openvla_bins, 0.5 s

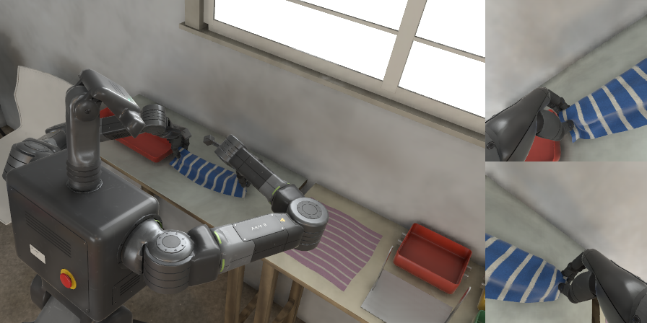R 11 66 1386, -7 77 64, 63 -46 62, 0, tips 15 37 124, 24 48 125, 6 46 124, -10 43 56, -22 42 51. L -213 -27 1475, -7 77 64, -45 55 -71, 1, tips 16 -38 124, 24 -55 125, 6 -52 125, -10 -43 56, -22 -42 51. Base. Camera 1757, 7 -77 -64

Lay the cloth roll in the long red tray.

128 126 126 128 128 128 0 128 128 128 128 128 128 128 128 128 128 128 128 128 128 128 128 125 126 128 129 129 0 128 128 128 128 128 128 128 128 128 128 128 128 128 128 128 128 128 128
